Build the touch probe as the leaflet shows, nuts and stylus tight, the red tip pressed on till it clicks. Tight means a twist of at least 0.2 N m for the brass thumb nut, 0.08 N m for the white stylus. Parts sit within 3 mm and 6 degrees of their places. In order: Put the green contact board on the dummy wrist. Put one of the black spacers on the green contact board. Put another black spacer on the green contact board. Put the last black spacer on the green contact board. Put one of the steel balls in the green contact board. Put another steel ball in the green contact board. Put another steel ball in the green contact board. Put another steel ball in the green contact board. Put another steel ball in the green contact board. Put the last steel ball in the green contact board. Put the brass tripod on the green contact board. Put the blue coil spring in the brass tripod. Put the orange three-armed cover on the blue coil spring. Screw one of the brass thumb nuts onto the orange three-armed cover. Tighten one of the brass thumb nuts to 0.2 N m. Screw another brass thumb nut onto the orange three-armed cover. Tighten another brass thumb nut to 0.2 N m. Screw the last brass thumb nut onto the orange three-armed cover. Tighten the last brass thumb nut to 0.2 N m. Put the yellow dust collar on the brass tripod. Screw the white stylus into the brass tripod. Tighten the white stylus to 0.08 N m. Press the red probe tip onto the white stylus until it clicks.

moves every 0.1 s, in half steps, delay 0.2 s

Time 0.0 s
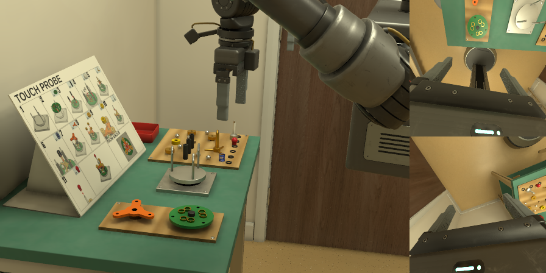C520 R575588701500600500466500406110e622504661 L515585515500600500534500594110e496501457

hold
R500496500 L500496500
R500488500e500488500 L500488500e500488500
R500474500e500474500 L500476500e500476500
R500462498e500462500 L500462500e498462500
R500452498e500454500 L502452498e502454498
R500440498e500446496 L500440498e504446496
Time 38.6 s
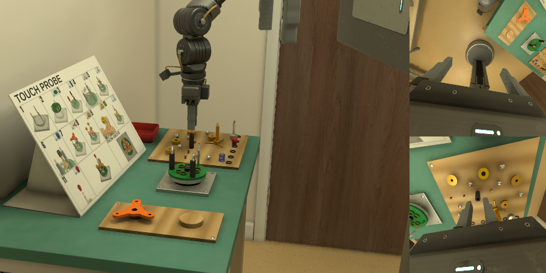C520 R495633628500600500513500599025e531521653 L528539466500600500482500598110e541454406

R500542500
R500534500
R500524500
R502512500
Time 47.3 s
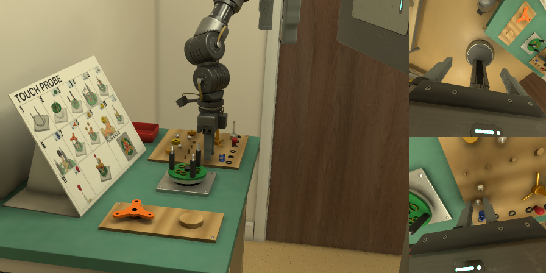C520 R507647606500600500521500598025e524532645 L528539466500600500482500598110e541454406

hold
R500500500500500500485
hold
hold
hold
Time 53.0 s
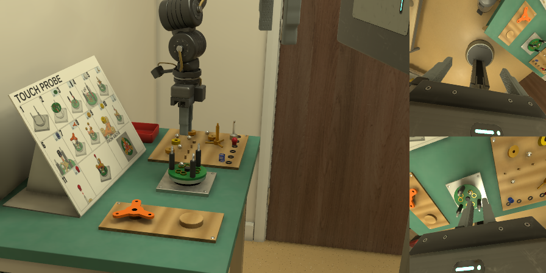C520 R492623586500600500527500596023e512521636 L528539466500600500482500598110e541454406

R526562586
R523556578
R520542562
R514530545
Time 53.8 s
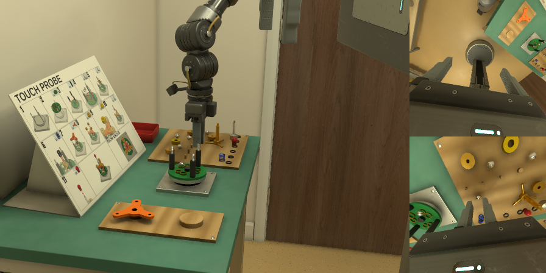C520 R500640611500600500526500596023e525527647 L528538466500600500482500598110e541454406

hold
hold
hold
R498520496e489508489
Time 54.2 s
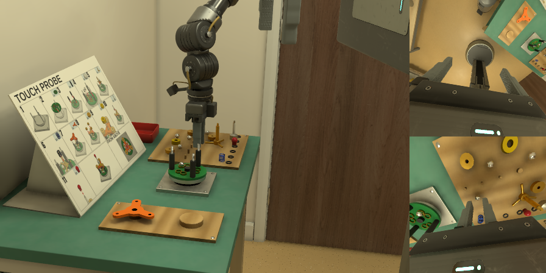C520 R500640611500600500527500596023e525527647 L528539466500600500482500598110e541454406

R497538494e484518483
R500542496e486522483
R500532498e493518489
R500516500
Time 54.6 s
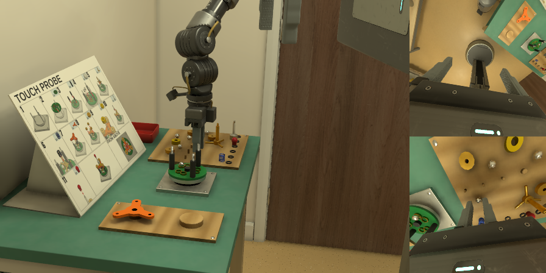C520 R499646610501600500526500596023e523530645 L528539466500600500482500598110e541454406

hold
hold
R500500498500500502487
hold
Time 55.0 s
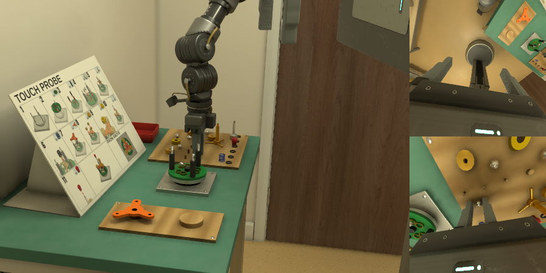C520 R499648611500600500527500596023e522531644 L528539466500600500482500598110e541454406

R500500500500500500500
hold
hold
R500500500500500500497
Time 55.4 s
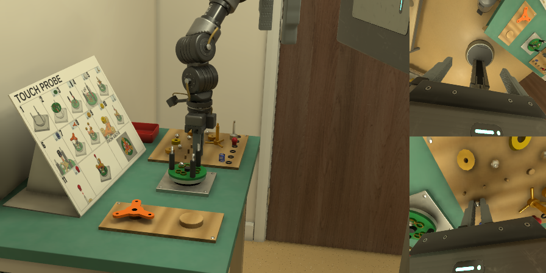C520 R499648611500600500527500596013e523531644 L528539466500600500482500598110e541454406

R500500500500500500497
R500500498500500500497
R500500498500500500506
hold
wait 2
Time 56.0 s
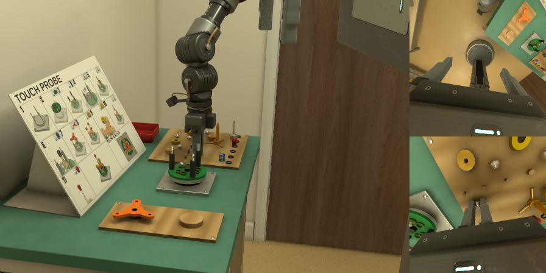C520 R499648610500600500527500596013e522531644 L528539466500600500482500598110e541454406

R500476498
R497454490
R489436463
R482436435
R474436412
R471440406
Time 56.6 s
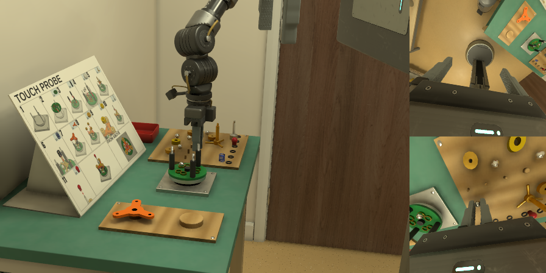C520 R498639606500600500527501596013e521527644 L528538466500600500482500598110e541454406

R471442404e441478443
R471442404500502498500e440474439
R473440406e442472435
R474444408500502500500e446476431
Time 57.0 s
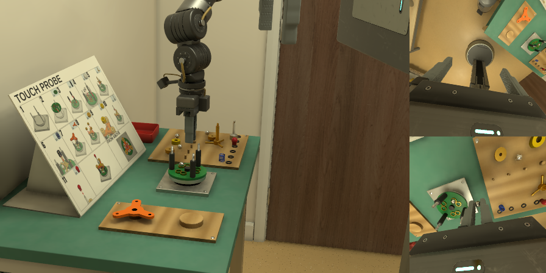C520 R493628589500600500527500596013e511523634 L528539466500600500482500598110e541454406

R477468418
R480494432
R488520459
R494530482
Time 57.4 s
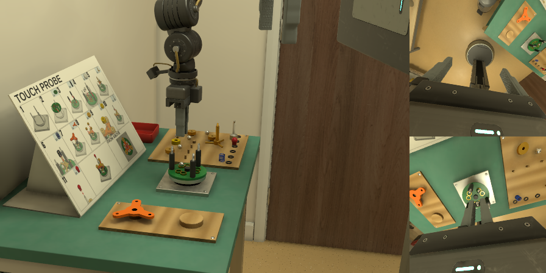C520 R488619572500600500528500596013e502520622 L528538466500600500482500598110e541454406

R500526498
hold
hold
hold
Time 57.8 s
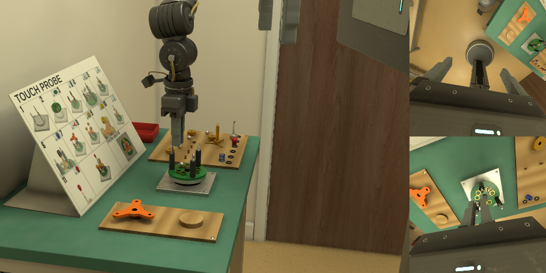C520 R487624568500600500528500596013e500523619 L528539466500600500482500598110e541454406

hold
hold
R502504500500486500500
R504510500500472500500
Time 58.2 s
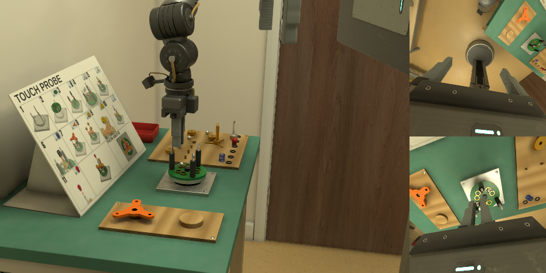C520 R487624568500600500528500596013e501523619 L528539466500600500482500598110e541454406

R504520500500470500500
R504528498500478500500
R502544498500488500500
R502554500
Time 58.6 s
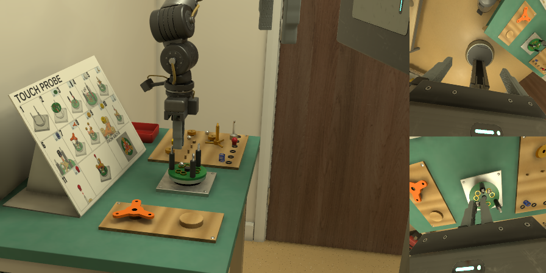C520 R487626568500600500513500599013e500525618 L528539466500600500482500598110e541454406

R500558500
R500550500
R500536500
R502524500
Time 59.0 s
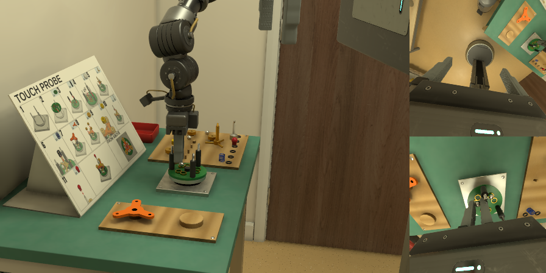C520 R488636568501600500509500600013e501532616 L528539466500600500482500598110e541454406

R500512500
R500504500500500500510
R500500500500500500506
hold
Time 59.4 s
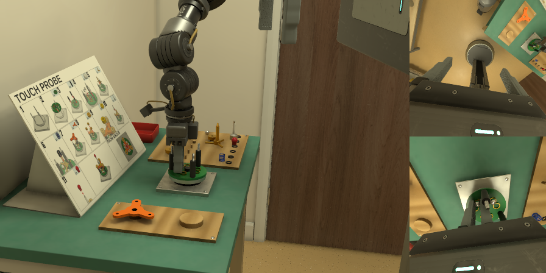C520 R488641568500600500509500600013e501534615 L528539466500600500482500598110e541454406

hold
hold
hold
hold
hold
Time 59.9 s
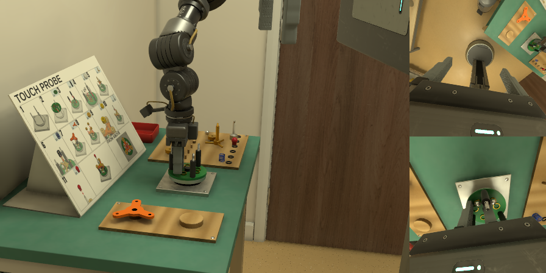C520 R488641568500600500510500600022e501534615 L528539466500600500482500598110e541454406

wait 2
R500474500e494476503
R500444500
R500408502
R501396510
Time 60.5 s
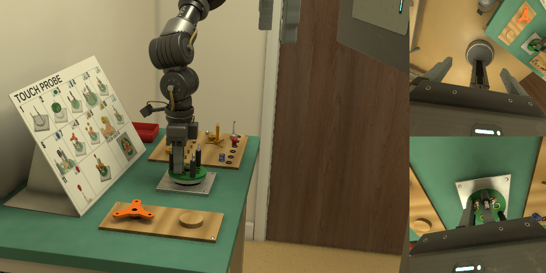C520 R488638568500600500510500600019e500530616 L528539466500600500482500598110e541454406

R501416538500510500500
R500454570500520500503
R501500600500526498500
R500530612500528498500
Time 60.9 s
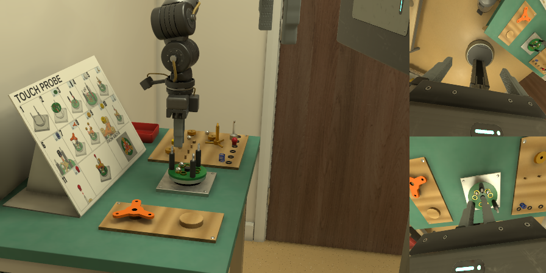C520 R488621572499600500513500599019e503521625 L528539466500600500482500598110e541454406

R501548618500530498500e554512565
R501550618502532500500
R498548615502530502500
R502548614500530502503
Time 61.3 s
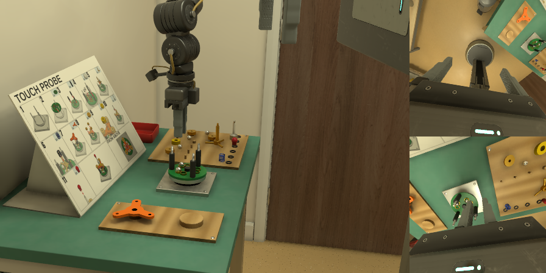C520 R488627593501600499532500595022e514522638 L528538466500600500482500598110e541454406

R500546612500530502500
R501542604500528500500
R499534582500522500500
R499524558500516500500
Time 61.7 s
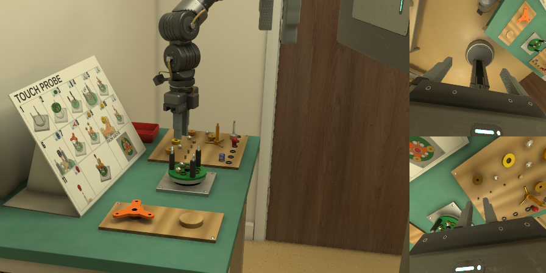C520 R487636615500600500550500587025e523526646 L528539466500600500482500598110e541454406

R499512528
R501502510
hold
hold
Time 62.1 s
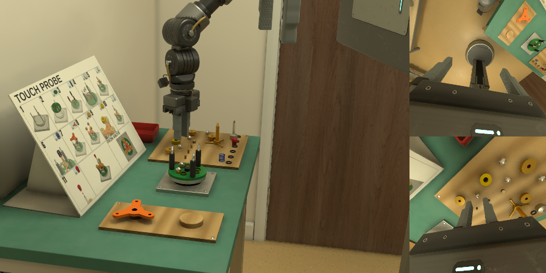C520 R487640625500600500558500582025e525527647 L528539466500600500482500598110e541454406

R500500500
hold
hold
hold
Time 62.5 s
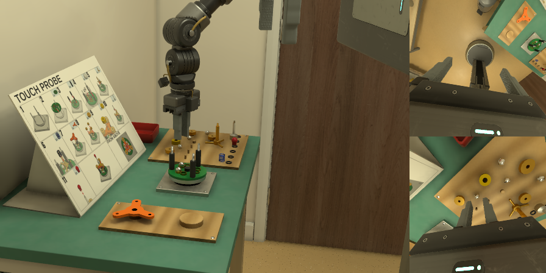C520 R487640625500600500558500582025e525527648 L528539466500600500482500598110e541454406

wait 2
R498520498
R498538498
R498544498e482522480
R498532500
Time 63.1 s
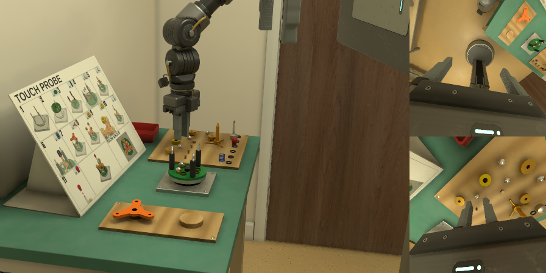C520 R487642625500600500558500582025e524529646 L528538466500600500482500598110e541454406

R500518500
hold
hold
hold
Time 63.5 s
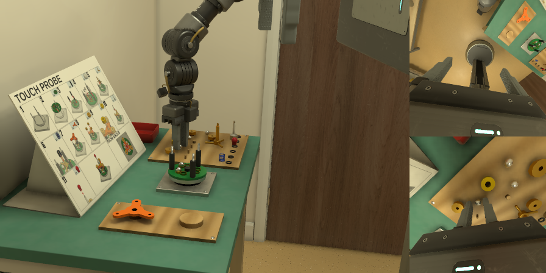C520 R487648625500600500558500582025e522531644 L528539466500600500482500598110e541454406

R500500500500500500485
hold
hold
hold
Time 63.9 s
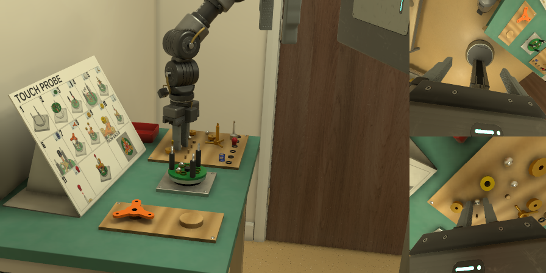C520 R487648625500600500558500582023e522531644 L528539466500600500482500598110e541454406

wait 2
R500498500500500500497
R500498500500500500497
R500498500500500500497
R500500500500500500506
hold
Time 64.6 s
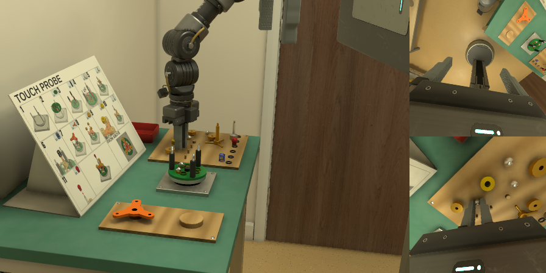C520 R487648625500600500558500582013e522531644 L528539466500600500482500598110e541454406

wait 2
R502476496
R503454488
R508438459500502502500
R518440430500504500500
R524442407
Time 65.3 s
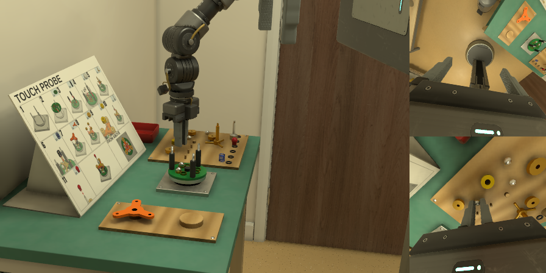C520 R487642624500600500558500582013e524527646 L528539466500600500482500598110e541454406

R523444402500504498500
R523446400500504498500e468484475
R523448398500504498500e459484466
R525448399500504500500e454482458
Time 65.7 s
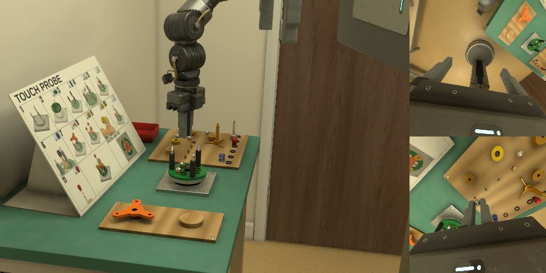C520 R491631607500600500560500580013e520524644 L528539466500600500482500598110e541454406

R525448397500504500500e452484454
R525448399500504498500
R525456403500504498500
R521482418500504498500
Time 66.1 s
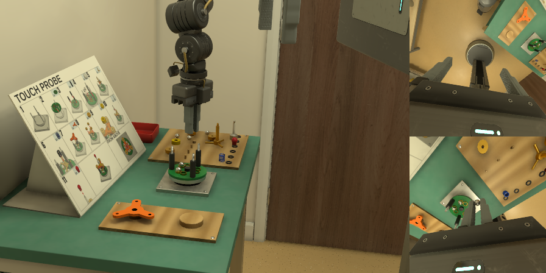C520 R496621587499600500562501578013e512521636 L528538466500600500482500598110e541454406

R516514436
R509536465
R503538486
R500526500
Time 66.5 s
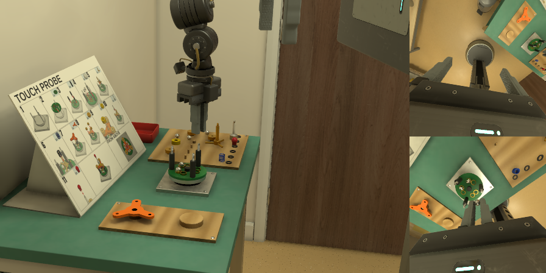C520 R500619572501600500564500577013e505523626 L528539466500600500482500598110e541454406

hold
hold
hold
hold
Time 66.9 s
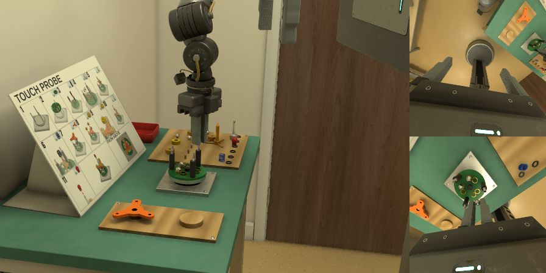C520 R500624572501600500564500577013e505526625 L528538466500600500482500598110e541454406

hold
R500516500
R500534500
R502552500
